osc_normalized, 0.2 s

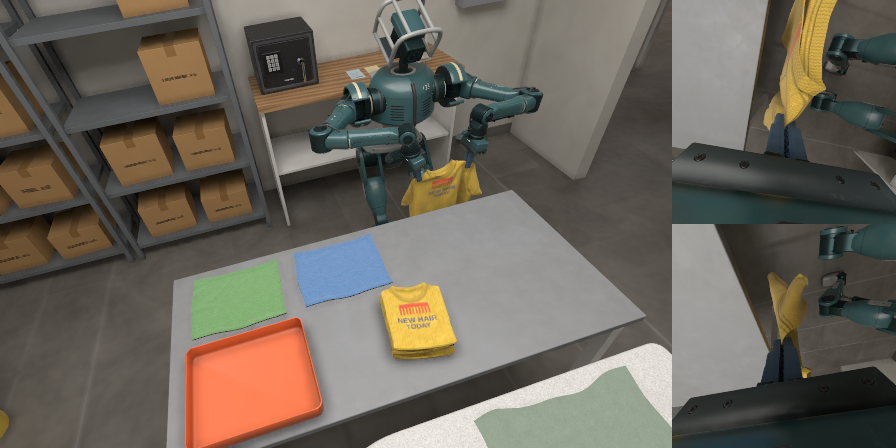R 404 -87 929, -1 26 -97, -100 -3 0, 3. L 395 122 929, 0 -13 -99, -100 -2 0, 3. Base. Camera 1495 -634 1818, -72 14 -68, 27 96 -9

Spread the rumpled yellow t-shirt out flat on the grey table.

[0.021, -0.002, -0.018, 0.013, 0.004, 0.001, 0.99, 0.030, 0.000, -0.011, 0.125, 0.002, -0.001, 1.00, 0.000, 0.000, 0.000]
